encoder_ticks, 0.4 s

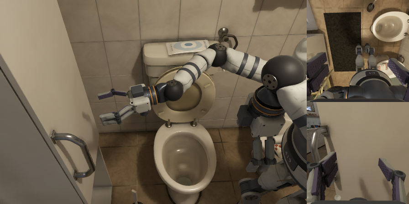R joints 122 30 86 83 -160 -42 80, 713 -104 1061, 98 19 -9, 19 -98 0, 89. L joints 169 22 77 78 -38 -111 60, 329 101 1137, 0 0 -100, 0 -100 0, 120. Torso joints 387. Camera 563 421 1669, -1 -66 -75, -100 4 -2
3437,2391,3024,2988,222,1569,2963,89,3976,2297,2928,2936,1613,789,2731,120,387

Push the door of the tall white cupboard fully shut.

3445,2479,3039,3170,209,1474,2981,120,3979,2296,2929,2933,1613,786,2730,120,386
